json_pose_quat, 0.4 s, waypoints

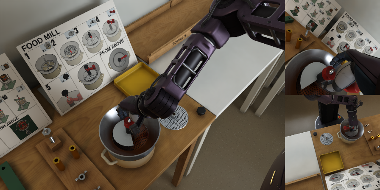R 465 -43 177, 0 5 -100, 99 -11 0, 46, tips 13 10 105, 20 69 105, 5 69 105, -8 33 56, -18 33 50. Base. Camera 189 223 804, 39 -47 -79, -77 -64 0
{"arm": {"position": [0.465, -0.043, 0.177], "rotation": [0.018, -0.743, -0.668, -0.019], "gripper": 0.046, "thumb": [0.013, 0.010, 0.105], "index": [0.020, 0.069, 0.105], "middle": [0.005, 0.069, 0.105], "ring": [-0.008, 0.033, 0.056], "little": [-0.018, 0.033, 0.050]}, "base": [0.000, 0.000, 0.000]}

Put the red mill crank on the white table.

{"arm": {"position": [0.464, -0.043, 0.174], "rotation": [0.018, -0.743, -0.668, -0.020], "gripper": 0.032, "thumb": [0.013, 0.019, 0.105], "index": [0.020, 0.060, 0.105], "middle": [0.005, 0.059, 0.105], "ring": [-0.008, 0.034, 0.056], "little": [-0.018, 0.033, 0.051]}}
